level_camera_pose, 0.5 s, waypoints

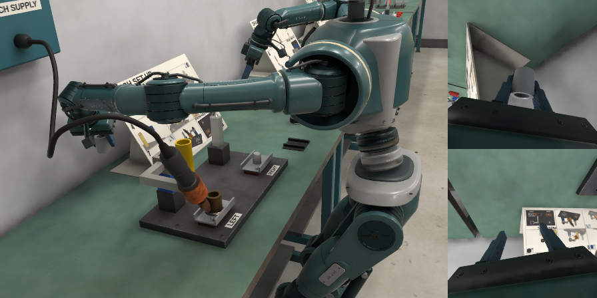R 42 415 1446, -42 91 7, -17 0 -99, 69. L -369 474 1109, 3 82 57, -100 0 6, 37. Base. Camera 1460, -3 42 91, 100 7 0
R511604611458591507483500401069 L408619527503582557400500506037 B500500500

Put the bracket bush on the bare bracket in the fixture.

L408618527503582557400500506032 B464500500
